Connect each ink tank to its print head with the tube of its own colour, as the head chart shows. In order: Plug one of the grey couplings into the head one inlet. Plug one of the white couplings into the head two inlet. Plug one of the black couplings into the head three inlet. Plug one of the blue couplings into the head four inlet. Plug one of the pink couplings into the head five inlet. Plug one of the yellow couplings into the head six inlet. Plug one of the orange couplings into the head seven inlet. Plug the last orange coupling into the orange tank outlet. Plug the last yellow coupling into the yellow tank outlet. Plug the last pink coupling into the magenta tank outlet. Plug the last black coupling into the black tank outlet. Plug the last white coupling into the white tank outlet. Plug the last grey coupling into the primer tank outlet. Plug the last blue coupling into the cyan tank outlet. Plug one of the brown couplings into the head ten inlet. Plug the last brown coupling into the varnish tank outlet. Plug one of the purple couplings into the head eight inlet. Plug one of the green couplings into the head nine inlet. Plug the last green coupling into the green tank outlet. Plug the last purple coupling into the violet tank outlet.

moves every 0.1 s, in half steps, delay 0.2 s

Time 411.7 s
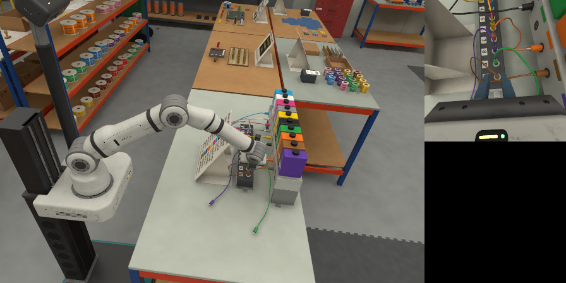C538 R560724499508582556599499488023e474631462

R486478438496510506500
R490488450494514508500
R493502460490522512500
R497510468488528514500
R497510470488530512500
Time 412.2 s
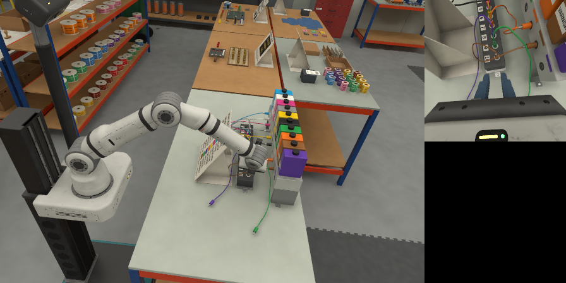C538 R556720483508585552597505476023e470625456

R497510470488530512500
R499508470488530512500
R499510470488532510500
R499508470488532510500
R499504470490532508500
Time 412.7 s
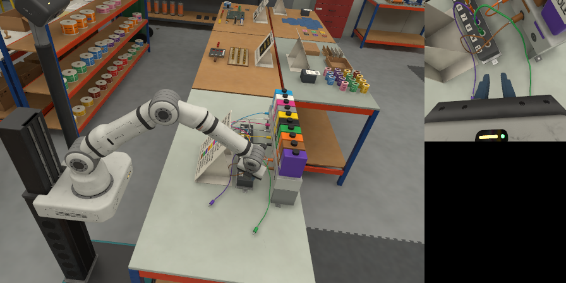C538 R556722475512591539585511449023e468622456

R501504472490532506500
R499504470490532506500
R499504472490534504500
R501502472490534504500
R501500472492534502500
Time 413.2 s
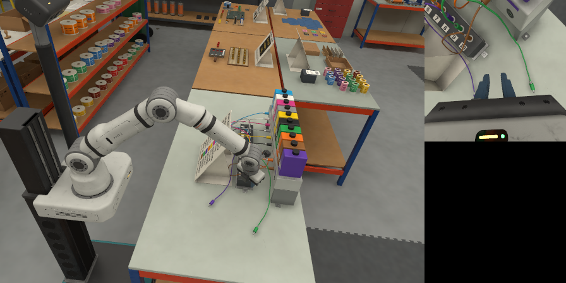C538 R556724467515595527567510427023e467621455

R501498470492534500500
R501498470492534500500
R501498472494534500500
R505498474494534498500
R505496474494534496500
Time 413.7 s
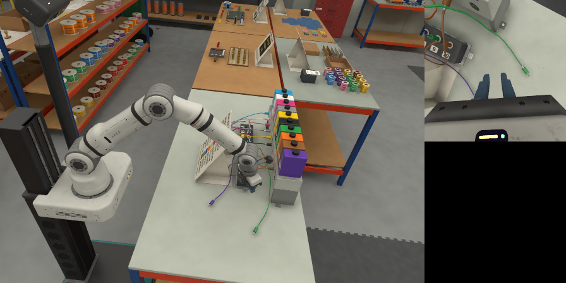C538 R556724459522597513537504407023e464618455

R503494474496534494500
R503492474496534494500
R503492476498530494500
R503494482498526494500
R502494488498520494500
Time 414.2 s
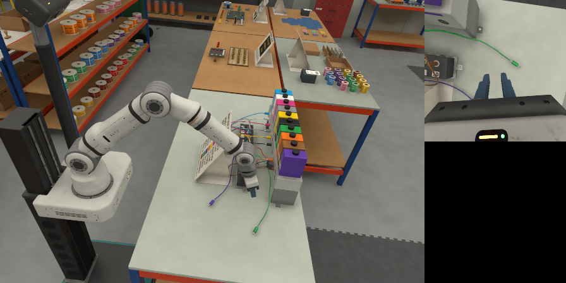C538 R557722452529596502507500400023e462615455

R502496494500512496500
hold
R500500498500502500500
hold
hold
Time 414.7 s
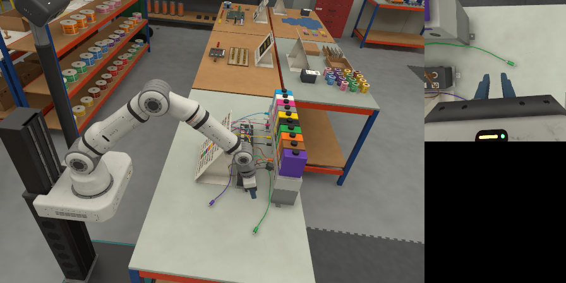C538 R557722450531595499496500400023e461614455

R498502498500504502506
R498506498500510502500
R500510498500518504500
R500512496500524506500
R500516492500530506500
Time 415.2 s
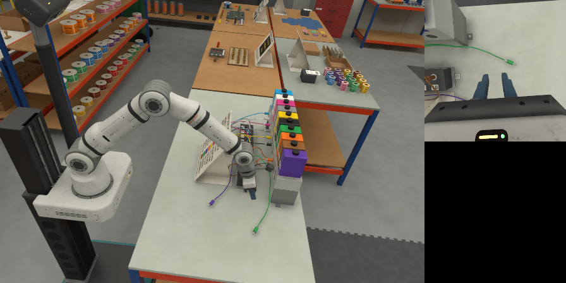C538 R557723450529595496488500401029e462615456

R498518490500534506500
R498518490500536504500
R500516490498536502500
R500516490496536502500
R500514490496536502500
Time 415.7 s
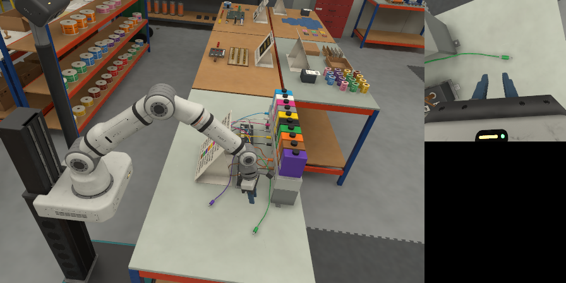C538 R557727447523597488458498409029e466619457

R502512488496536500500
R502512486494536498500
R502510486494536496500
R502512488494536496500
R502510486492534496500
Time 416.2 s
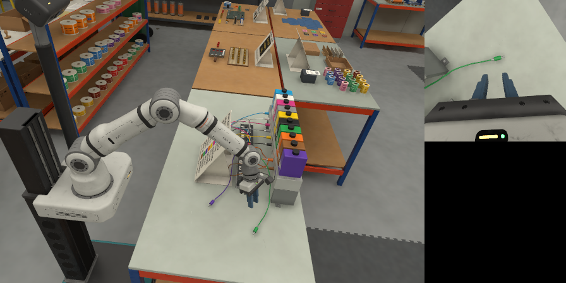C538 R558731444517596477430495428029e469624458

R504508486492534494500
R504506486492534492500
R504506486490534490500
R508506486490534490500
R508506486492534492500
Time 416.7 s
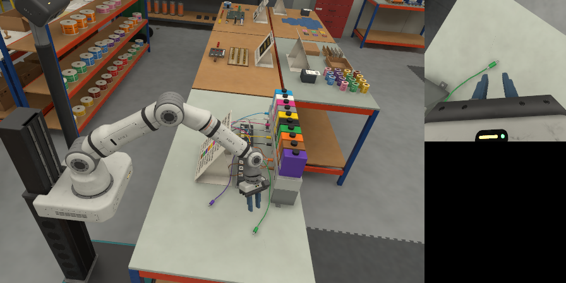C538 R559733440514592465411496455029e472628460

R512508484494534494500
R516510485494534496500
R516514485496534498500
R516516487498536498500
R514516486498536500500
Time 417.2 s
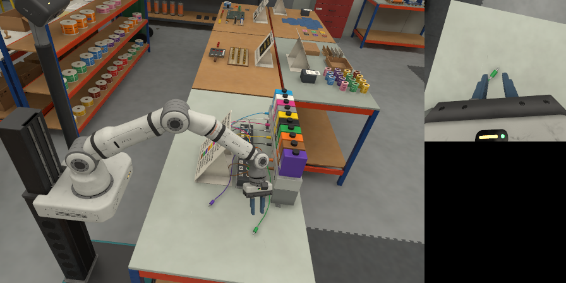C538 R562736436505590456401499486029e478638461

R510518488496536500500
R506518492496536500500
R504516494498534500500
R500516494498534500500
R498520496496536500500
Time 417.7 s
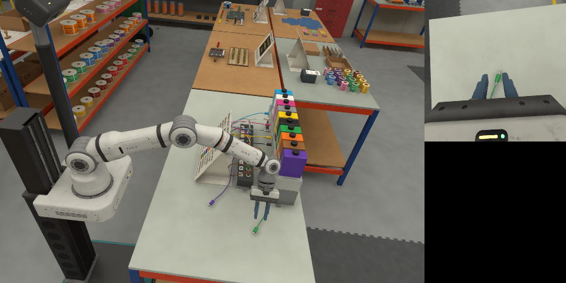C538 R565740433490589455402499520029e484654460

R496522498496536502500
R494524502496532502500
R494530506498526500500
R494536508498518500500
R496534508498510500500
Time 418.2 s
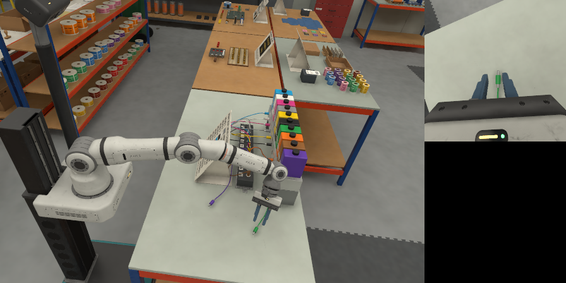C538 R564747433476587458413499549029e488672459

R498526508
R500512504
hold
hold
R500504500
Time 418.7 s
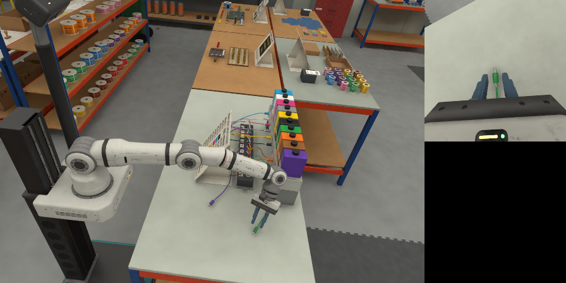C538 R563753435474587458415500553029e489678459

R500510500
R500520500
R500526500
R498528500
R498526498
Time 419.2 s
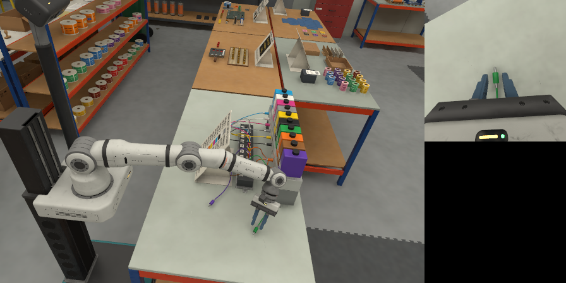C538 R563756435474587458415500553029e489682459

R498522498
R500514500
R500506500
hold
R500502500500500502500
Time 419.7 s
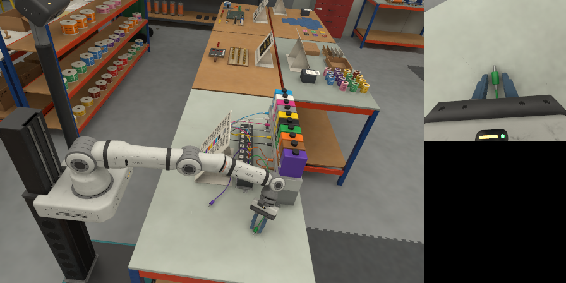C538 R563761434474587458415500553029e489686459

hold
hold
R500502500500500500471
hold
hold
hold
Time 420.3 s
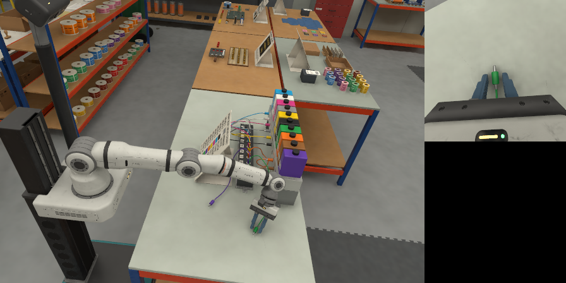C538 R563761434473587458415499553029e489688459

hold
hold
hold
hold
R498492500502498500500
R500478500502494500500
